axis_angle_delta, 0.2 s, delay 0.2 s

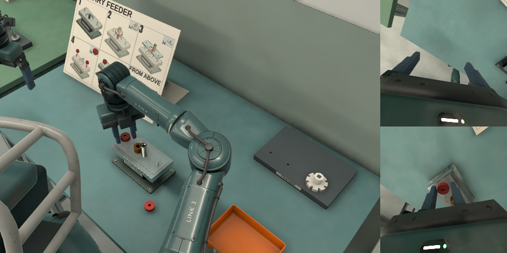R 464 53 86, 0 0 -100, 70 -72 0, 34. L 473 396 179, 0 0 -100, 0 -100 0, 110. Base. Camera -116 -350 874, 63 23 -74, 35 -94 0

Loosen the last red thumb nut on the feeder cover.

right position: 0.0 0.0 0.0; rotation: 0.00 0.00 -1.00 44.3
left position: 0.0 0.0 0.0
base: 0.0 0.0 0.0
